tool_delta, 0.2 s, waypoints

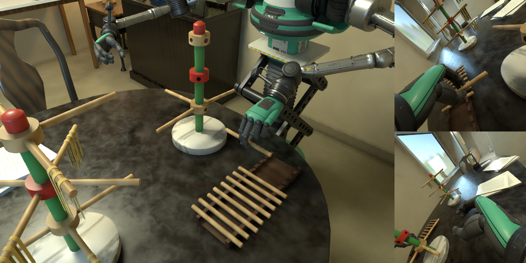R -287 407 956, 69 27 -68, -70 -1 -71, 30, tips 15 24 124, 24 69 126, 6 69 125, -10 40 67, -21 39 59. L 142 524 630, -20 96 -19, 69 27 67, 7, tips 15 -35 124, 23 -57 125, 6 -57 125, -10 -41 57, -21 -41 52. Base. Camera 627, 0 61 79, 100 0 0

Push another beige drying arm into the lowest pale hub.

R500500500500500500499t500500500i500499500m500500500r500500500l500500499 L578494473500501502493t501490497i499505499m499506498r499499499l500499499 B500500500
